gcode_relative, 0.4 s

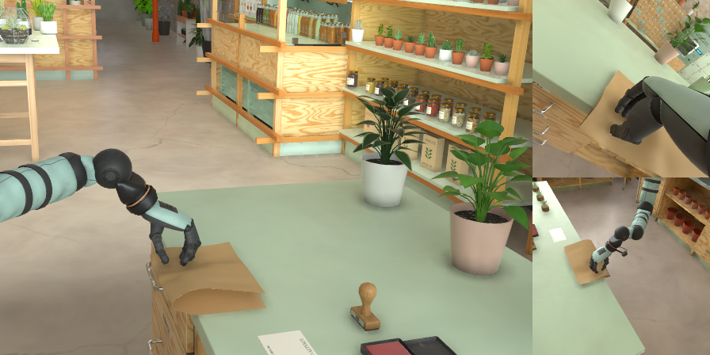R 436 261 914, 5 0 -100, 100 3 5, 22, tips 15 28 124, 22 65 125, 5 65 125, -12 60 122, -31 60 110. Base. Camera 236 -981 1482, 29 91 -30, 96 -29 4

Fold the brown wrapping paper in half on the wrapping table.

G91 G1 X0.4 Y0.3 Z0.5 A0.1 B1.0 C0.0 S30.6
M100 (thumb) 0.0 -3.3 0.1
M100 (index) 0.9 7.3 0.7
M100 (middle) 0.0 5.2 0.0
M100 (ring) -1.1 8.8 -1.0
M100 (little) -2.2 10.8 0.1
